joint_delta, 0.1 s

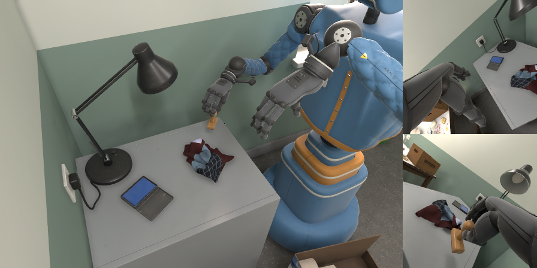R joints 15 31 -12 126 35 -52 1, 538 -177 115, 44 25 -87, 75 43 50, 24, tips 16 27 123, 25 66 125, 6 68 124, -14 62 121. L joints 111 43 -70 110 73 -98 63, 551 184 371, 0 0 -100, -100 0 0, 96, tips 17 13 122, 29 -106 123, 6 -107 125, -18 -107 121. Torso joints 253. Camera 939 585 824, -30 -65 -69, -91 41 1

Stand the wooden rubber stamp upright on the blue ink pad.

R566486486490499451518485t502513497i499492498m500496499r500500500
